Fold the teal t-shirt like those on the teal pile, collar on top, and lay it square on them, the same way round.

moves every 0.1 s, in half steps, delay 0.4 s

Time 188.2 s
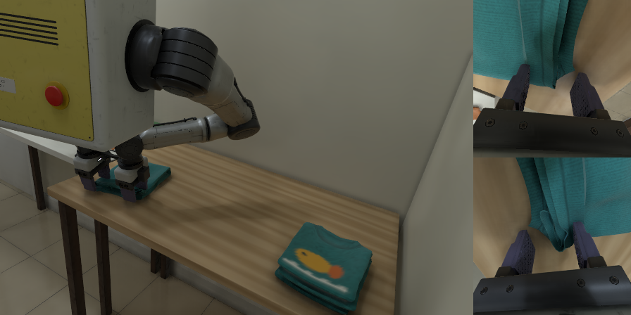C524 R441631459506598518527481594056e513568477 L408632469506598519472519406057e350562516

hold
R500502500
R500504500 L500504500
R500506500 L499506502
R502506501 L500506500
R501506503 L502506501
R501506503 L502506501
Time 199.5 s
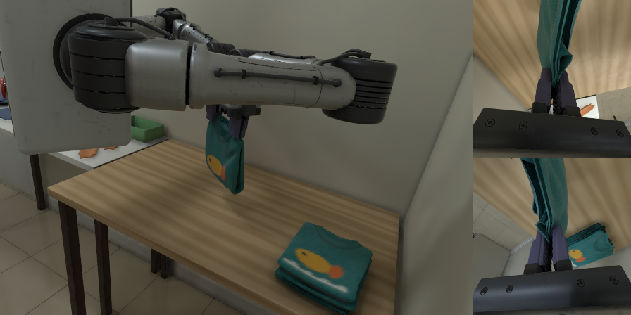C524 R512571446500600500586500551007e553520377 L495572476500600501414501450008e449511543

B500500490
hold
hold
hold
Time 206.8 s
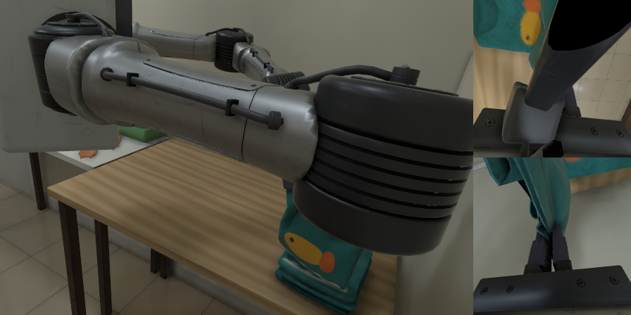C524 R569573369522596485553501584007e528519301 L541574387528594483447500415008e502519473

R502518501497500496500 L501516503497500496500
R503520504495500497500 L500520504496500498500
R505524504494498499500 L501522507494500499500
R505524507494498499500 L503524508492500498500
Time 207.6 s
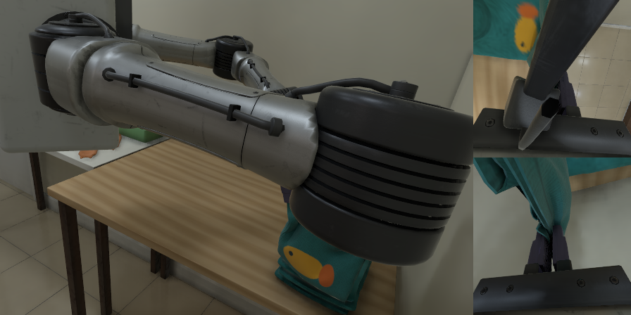C524 R570579367525595481553503585007e529522302 L542580386531593478447498415008e502525473

R520524532488500503500 L518522536488500506500
R523522535487500505500 L521520539487500505500
R525522536487498505500 L522522542487500505500
R526524539487498505500 L524524543486498506500
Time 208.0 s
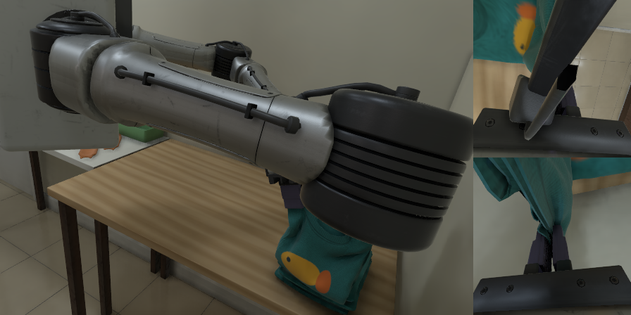C524 R572584370524594475553509584007e533523307 L544585389531591473447492415008e502528477

R525524536484498506500 L525524541486498506500
R523524535484500506500 L524522538484500506500
R522524533487500505500e518508564 L521520535484500506500
R519524529487500505500 L518522531487498505500
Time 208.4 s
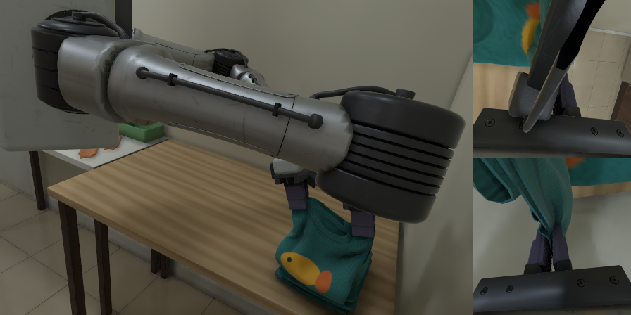C524 R577589377520592467553518583007e539525319 L548590396527590465448483416008e500534485

R519524525487498505500 L516522528488498506500
R516524521487498505500 L514524527488500506500
R515524520489498504500 L514522527487500505500
R515524520489498504500 L513522524487498505500
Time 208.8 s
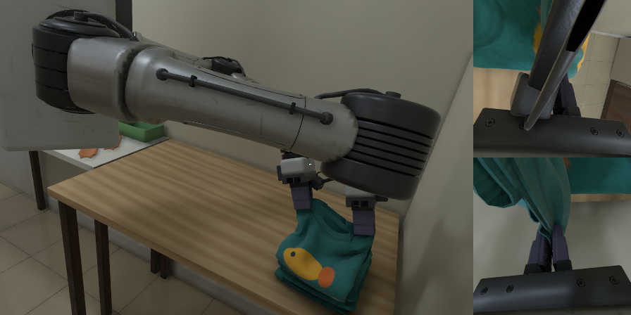C524 R582594385516589458551529581007e544527333 L553595403523587456449472419008e497541491

R513524520489498504500 L512522521488498506500
R512522517489500504500 L512520521488500506500
R511522514489500504500 L512520521488500506500
R511522514489498504500 L511520519488498506500
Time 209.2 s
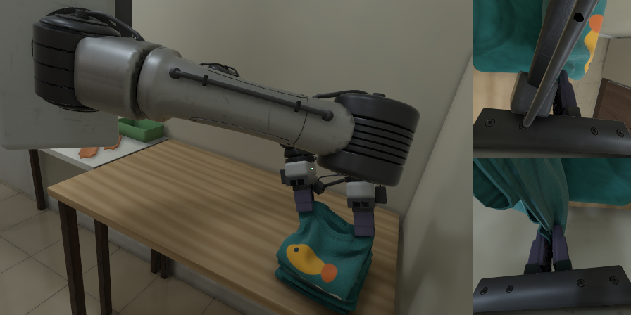C524 R585598390513586450549538578007e546530344 L556599408520583449450463421008e494547494

R511522514489498504500 L509520518491498505500
R511520514489498504500 L509520518491500505500
R510520511489498504500 L507518517489500504500
R508518511489498504500 L506518514489498504500
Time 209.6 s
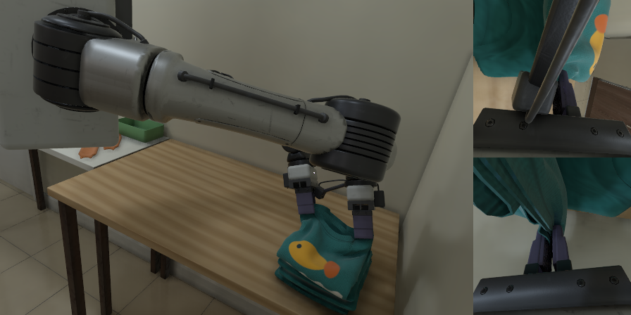C524 R588603394510582444548545575007e546534354 L559604412517580442452455424008e492553495

R507518508492500503500 L505518513491498505500
R507516508492500503500 L506514512491500505500
R508516506492500503500 L506514512492500503500
R506514505494498504500 L506512512494498504500
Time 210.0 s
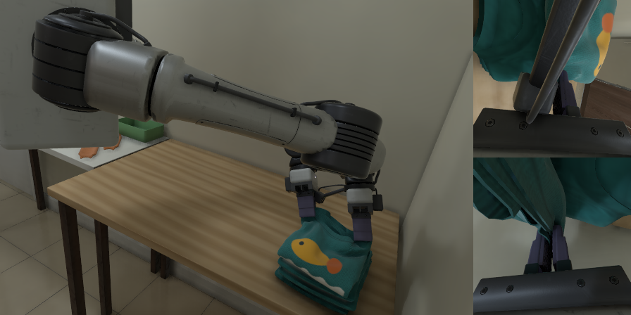C524 R590607397508578438545553572007e545538363 L561608415514576437454448427008e490558494

R504508502
L501502503
hold
R501502498
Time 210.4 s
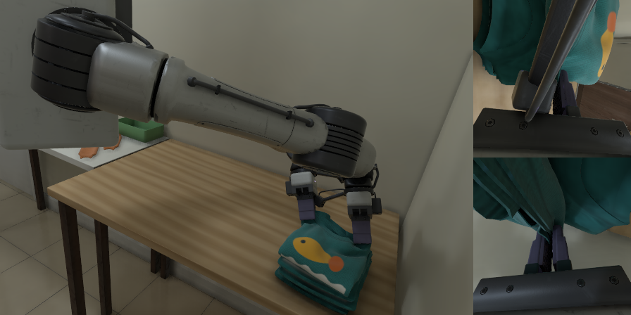C524 R591611399505575434544558569007e544542371 L562612417513573432456443431008e489561493

R503502499498500499500 L500498504
R504504500 L503498508498502499500
R508504502496500498500 L506500512
R507504503 L506502512497500501500
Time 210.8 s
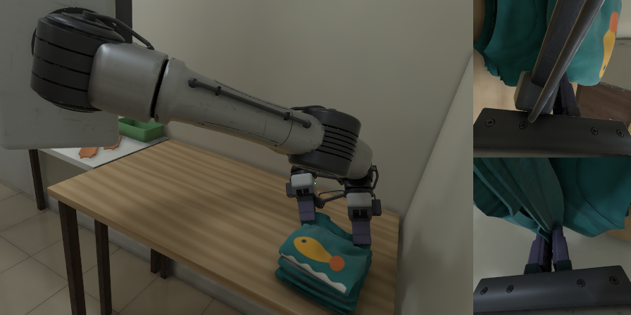C524 R591612399505574433543559568007e543543373 L562613418512572432458441431008e488562492

R506502505 L505500509497500501500
R506502505498498499500 L504500511497500501500
R508502506496498500500 L504500511496500503500
R508504506 L506502512495498502500
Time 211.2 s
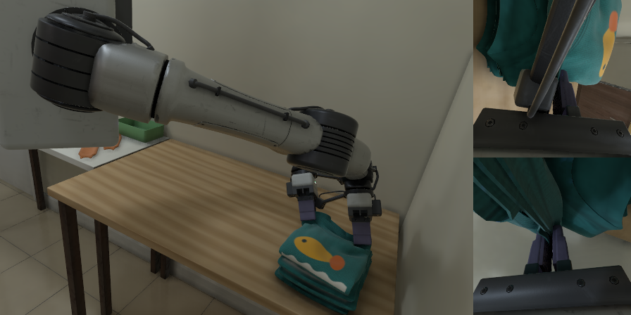C524 R592612400504573432543560567007e543543375 L563613419512571431457441432008e488562492

R506504505497500501500 L506502512
R506504505497500501500 L504502511497500501500
R505504507496498500500 L504502511497500501500
R507504508496498500500 L504502511496500503500
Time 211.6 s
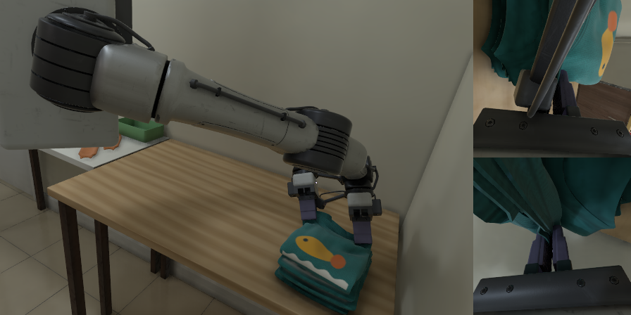C524 R593612401505572431542561567007e542545378 L564613420511570430457439433008e488563491

R506504505 L504502511
R507504503 L503500508497500501500
R505502503498500499500 L503500508
R504502502
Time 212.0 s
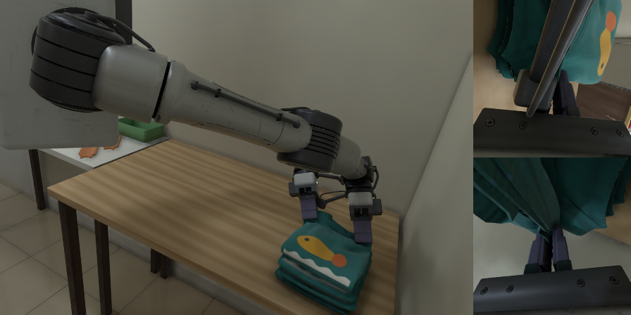C524 R594613403504570429542563565007e540546383 L565614422510569428458437434008e488564490

hold
hold
hold
R500500496500498500515 L499500502500498500515
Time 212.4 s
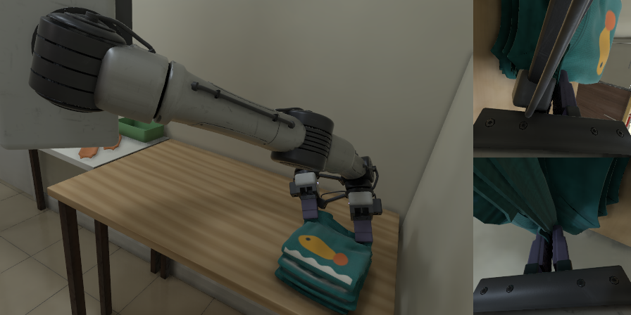C524 R595613404503569428541565564007e538548388 L566614423510568427458436435008e488564489

R500498496 L499500502499496502500
R501496494503498499500
L498498504500498500500
L499498502503500499500
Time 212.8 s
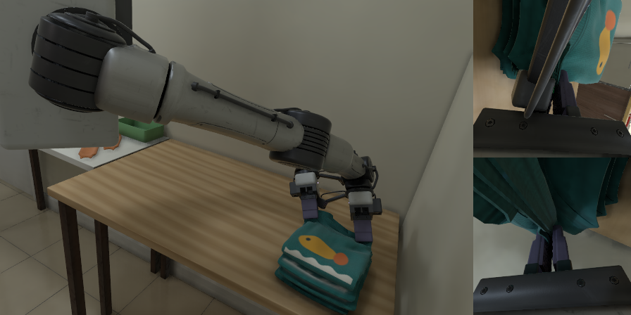C524 R595613405503569428541565564007e538548389 L566614423510568427458436435008e488564489

R499500502 L500498500
R499498502503500499500 L500498500503500499500
R501498503504500497500 L501498503504500497500
R505500504504500495500 L505500504504500495500
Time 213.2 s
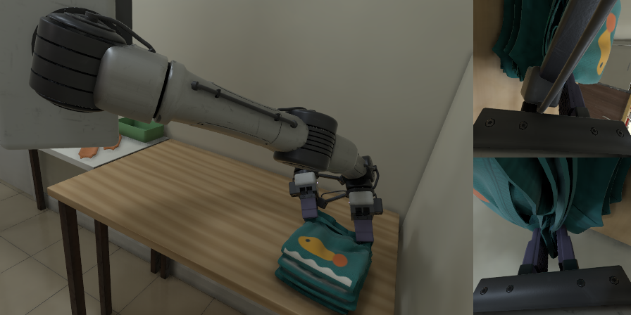C524 R595613404504570429541564565020e539547385 L565614423511568427460436435023e488564490

R505502509506500496500 L505502509506500496500
R507502512509500495500 L507502512509500495500
R510502516512500494500 L510502516510500494500
R512502517512500494500 L512502517512500494500
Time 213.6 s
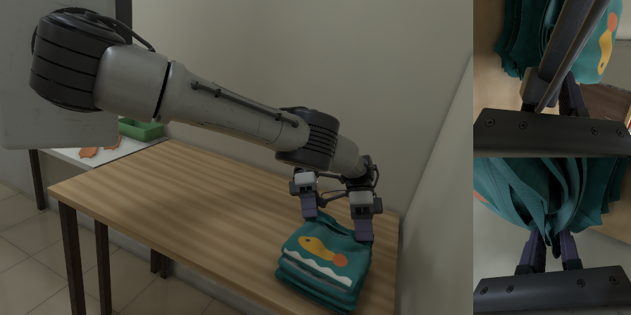C524 R595613404505571430541563566022e539546384 L566614423511569429459438433023e488564491

R510502516512500494500 L510502516512502494500
R510504516512500494500 L510502516512502494500
R510502516510502494500 L510504516512500494500
R510504516512502494500 L510504516512500494500
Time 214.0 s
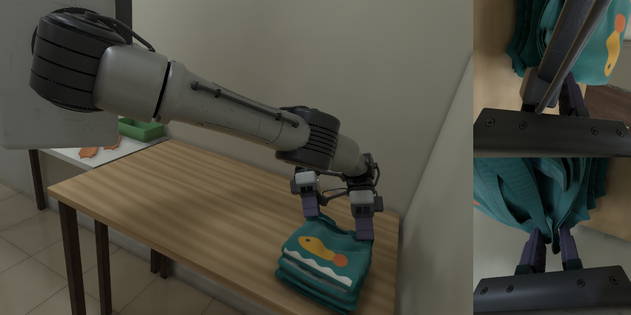C524 R597613407507575435544556570022e540546384 L567615426514573433457444430023e489562491

R509504518512500494500 L509504518512500494500
R510504516512500494500 L510502516512500494500
R510502516512500493500 L510502516512500494500
R508502515512500493500 L510502516512502494500
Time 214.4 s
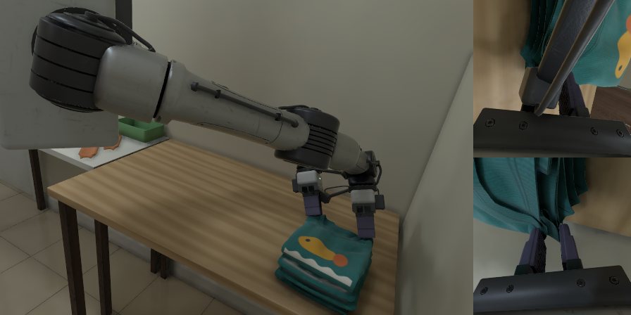C524 R599614410510580440546549574022e539546385 L570615429517578439454452425023e490560492

R506498514512500494500 L508500515512502494500
R506492514513500495500 L506492514512500494500
R505484513513502495500 L504486515512500494500
R502480510511502496500 L502480510512500497500e506472516
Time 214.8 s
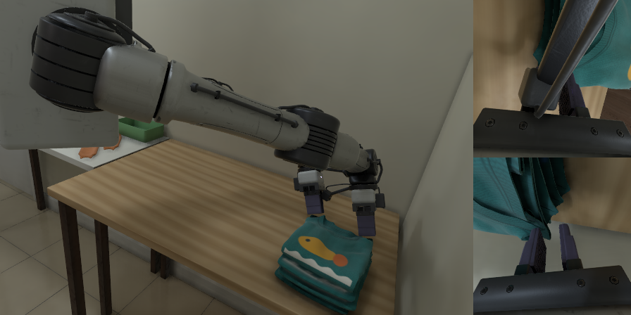C524 R601614413514584448549540578022e539546385 L572616433520582446452460422023e490558492

R499478506511500496500 L497478505512500497500
R496474503512500499500e515472465 L494472504512502497500
R492470503512502499500 L492470503512502499500
R488466503512502499500 L490466502511502501500
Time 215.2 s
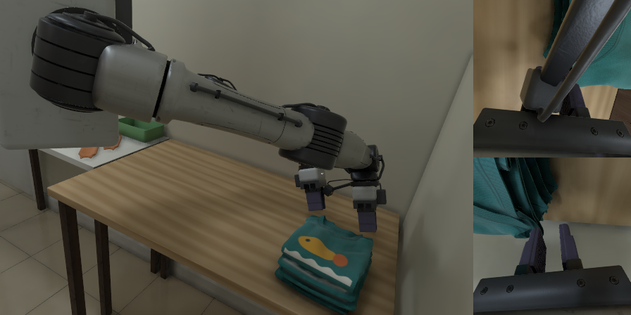C524 R602612416517588455550531580022e541544382 L573614436523585453450469419023e491556494

R485464499513502502500 L486464502511502501500
R483460498512502503500 L483460498512502503500
R484460497512502503500 L481460498512502503500
R487474498 L487472498
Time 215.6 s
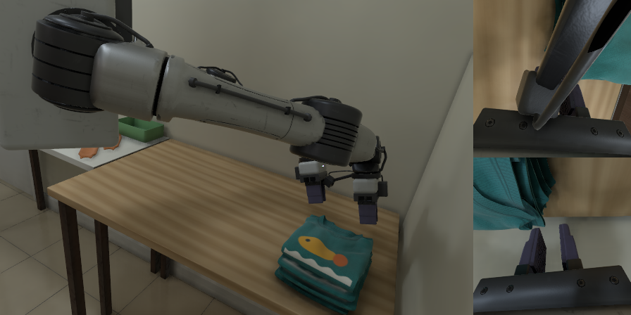C524 R601607417518591462552524582022e544539376 L572608437524589460449477417023e492549497

hold
hold
hold
hold
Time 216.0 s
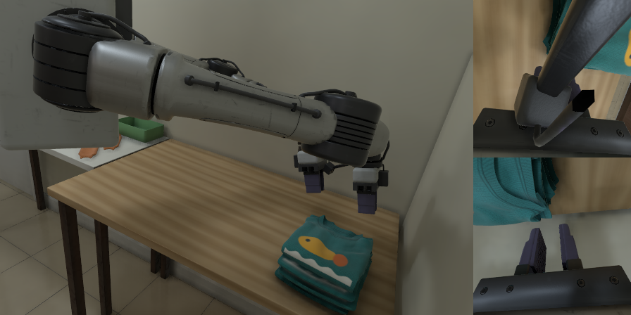C524 R597599417517594470552517583022e546534366 L568600437522592467448483416023e493543500

hold
R501500498 L501500498
hold
L501498498
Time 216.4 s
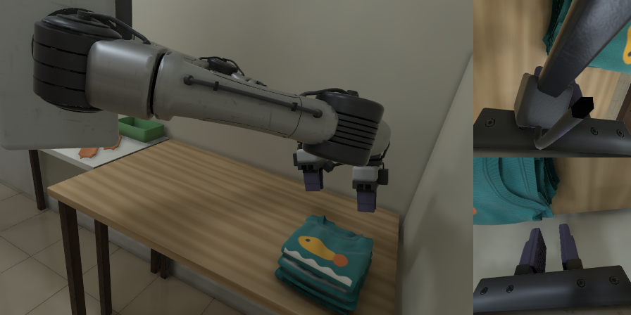C524 R597598417516594470552518583022e546533365 L568600437522592467448483416023e493542501

R501500498
hold
hold
R496498498503504499508 L495500506500502500508
R493498497504508500514 L486500515501504498514
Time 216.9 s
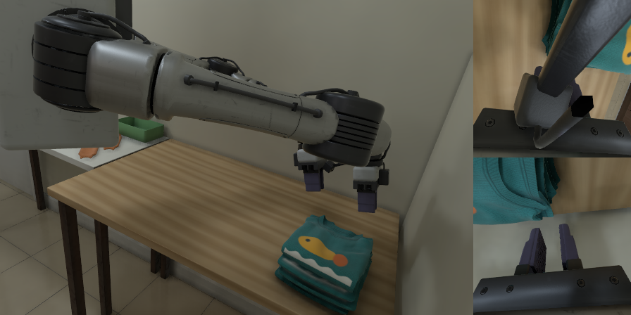C524 R597598417516594470552518583022e546533365 L568599436522592467448483416023e493542500

R489496495505512498500 L481502520503504499500
R487496496505514498520 L479502521503504499520e489490528
R487496494505514498500 L479500521502504496500
R488496492506514496518 L478498523502506496516
R486496493506516496500 L474502525504506497500
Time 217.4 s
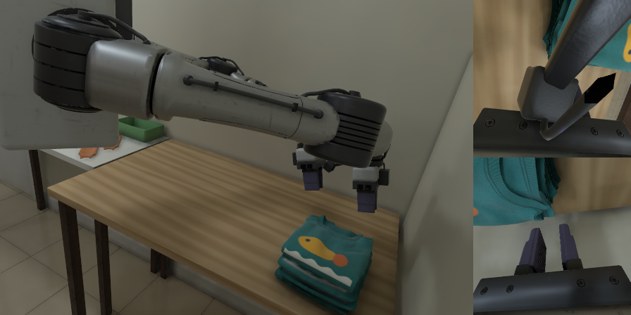C524 R597598416516594471555516582022e546533363 L567599438522592467447483417023e493542502

R485496490508516497506 L473502525503506499506
R483498489508518497500 L474502525501506498500
R483498489508518497506 L474500527502506496506
R483498489508520497500 L471502528504506497500
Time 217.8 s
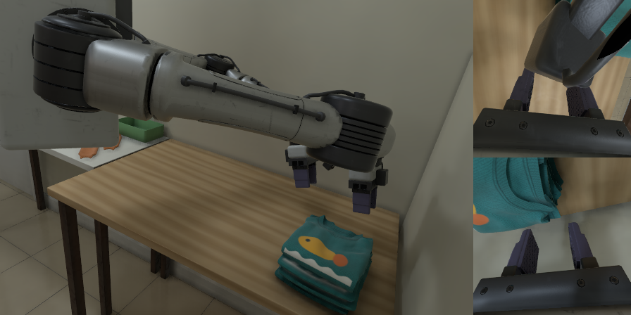C524 R594597415515595473563512577048e546533359 L563599442523592468444486419048e490540509

R481498489508520497506 L471502528504508497506
R482498487508520497500 L474502527504508497500
R483498485511520496506 L474502527502508496506
R481498484511522496500e497496465 L471502528502508496500e476490531
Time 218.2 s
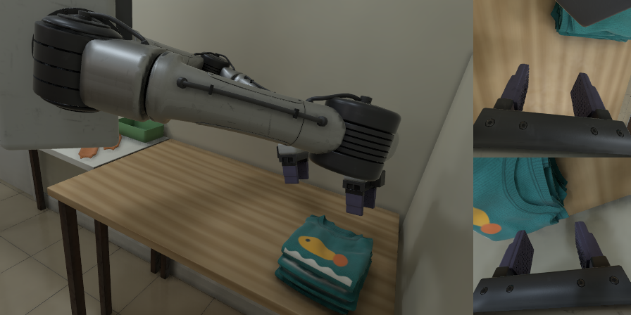C524 R590597413514596477572506569060e546533354 L557600448523592468440488421060e486540516

R479500483510522498506 L471502528504508497506
R479500483507526499500 L474502527504506497500
R480502481507530499506 L474504527504508497506
R477502482509534500500 L472504526502508496500
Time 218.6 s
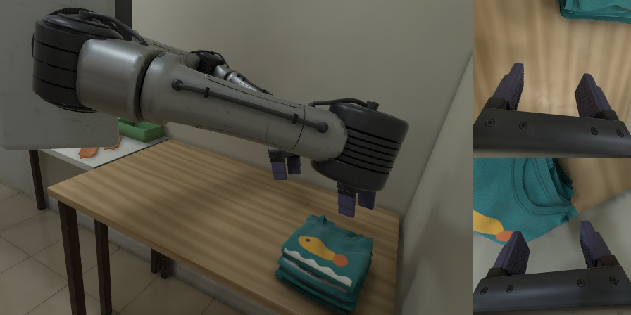C524 R586596410514597481582499558072e546534347 L551600454524592469436491424072e481540522

R478504481508536502506 L474504525502508496506
R478504481507536503500 L475506524501508498500
R478506481505536503500 L475508524503510499500
R478506481506534501500 L475510524503510499500
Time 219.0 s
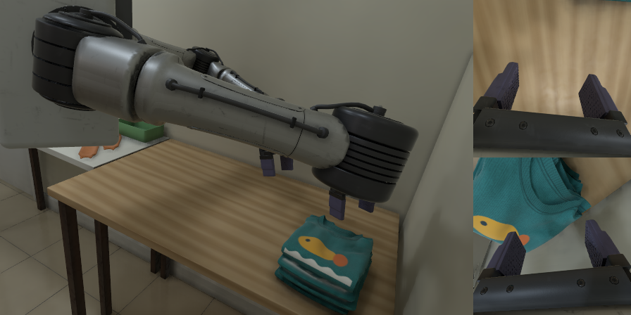C524 R582596406512598485591495541084e545534341 L545601460525592470431495428084e476538529

R480506481508534502500 L476510522501508498500
R481508480507534503500e492502471 L479512521500508500500
R481508480505532503500 L478512518500508500500
R480506481506530501500 L481512517501508498500
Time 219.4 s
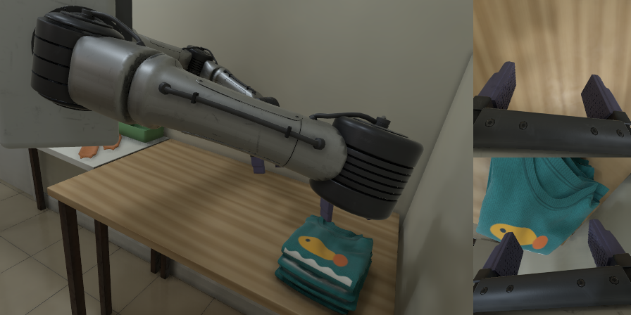C524 R577597402507599488599494516090e543535335 L540602465524592470427497432090e471539534

R480508481506530501500 L481512517501508498500
R481510480505530503500 L481514515503508499500
R483510481505528503500 L484514515501506498500
R485508481506526501500 L487512514501506498500
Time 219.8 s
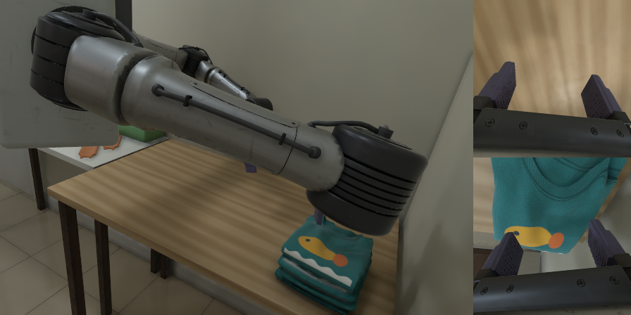C524 R572599399504600491599495491090e541536329 L535604469523592469423498437090e466539537

R486508482504524500500 L487512514501506498500
R485510486504522502500 L488512512500506500500
R486508487504522502500 L489512510500504500500
R488506488504520502500 L489510510503504499500
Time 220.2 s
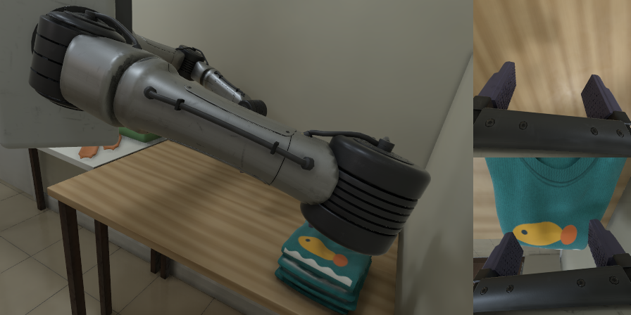C524 R568600395501600495595497470090e539538323 L532607473523592468419500441090e463540540

R490506489504516502500 L489510508503504499500
R493506492502510501500
hold
hold
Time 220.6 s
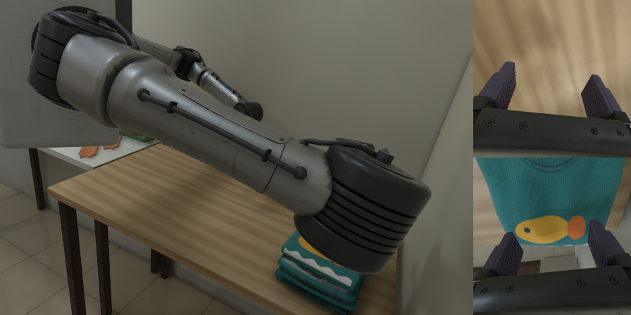C524 R565602392500600498589499454090e536539319 L529609475522592468417500444090e460541542

hold
R500502500
R498506499
R497510501
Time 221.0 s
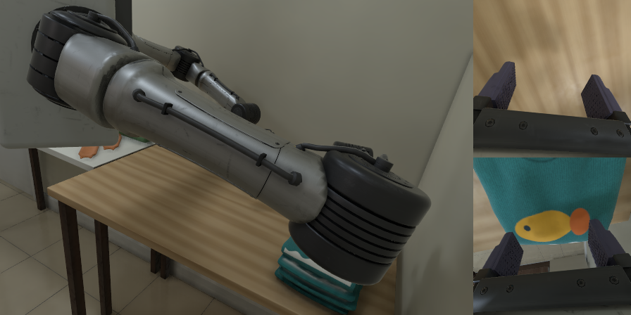C524 R563603390500600499585500447090e535540316 L528611476522592468416501445090e459542542

R496510500
R496512500
R496512500
R497512501503502499500
R499510502
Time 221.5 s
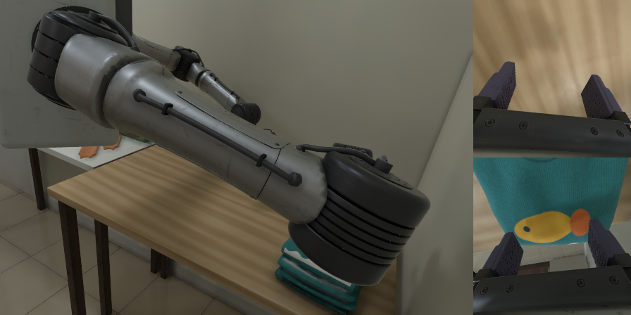C524 R563604390500600499585500447090e535540316 L528611476522592468416501445090e459542542

R500512500500500500500
R500512500
R500512500
R500512500
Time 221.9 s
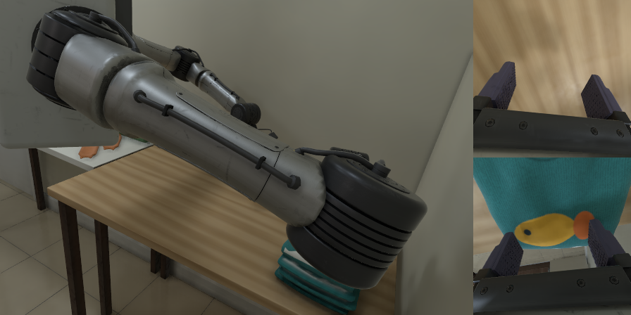C524 R562607390500600500585500447090e535541316 L528611476522592468416501445090e459542542

R500512500e503498504
R500512500 Le502494501
R500510500
R500512500
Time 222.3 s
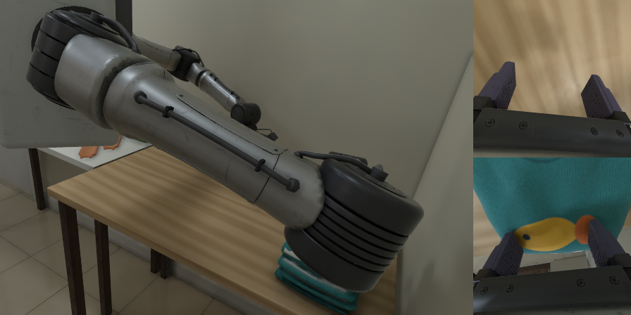C524 R562609390500600500585500447090e535543317 L528610476522592468416501445090e459542542

R500512500
R500512500
R500512500
R499512497
